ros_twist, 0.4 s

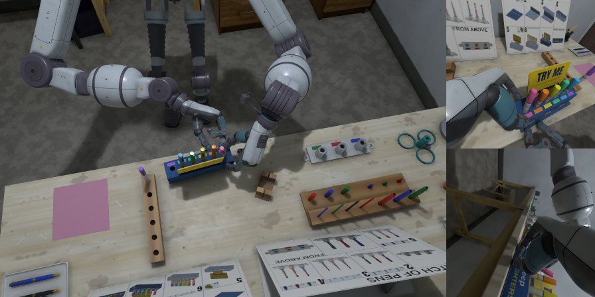R 653 188 20, 90 26 -36, -27 96 3, 7, tips 22 39 153, 23 78 155, 9 55 93. L 713 233 64, -15 -59 -79, -96 -9 25, 28, tips 19 -24 154, 22 -89 155, 9 -56 78. Base. Camera 1138 203 987, -44 1 -90, 1 100 1

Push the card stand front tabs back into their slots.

right_twist: {linear: {x: 0.026, y: -0.088, z: 0.007}, angular: {x: -0.18, y: 0.75, z: 0.00}}
right_gripper: {position: 0.008}
right_thumb: {thumb_x: 0.000, thumb_y: 0.000, thumb_z: 0.000}
right_index: {index_x: 0.000, index_y: 0.000, index_z: 0.000}
right_middle: {middle_x: 0.000, middle_y: 0.000, middle_z: 0.000}
left_twist: {linear: {x: -0.012, y: 0.038, z: 0.043}, angular: {x: -0.06, y: -0.06, z: 0.03}}
left_gripper: {position: 0.033}
left_thumb: {thumb_x: 0.001, thumb_y: 0.011, thumb_z: 0.000}
left_index: {index_x: -0.001, index_y: -0.010, index_z: 0.000}
left_middle: {middle_x: 0.000, middle_y: 0.001, middle_z: 0.005}
cmd_vel: {linear: {x: 0.000, y: 0.000}, angular: {z: 0.000}}
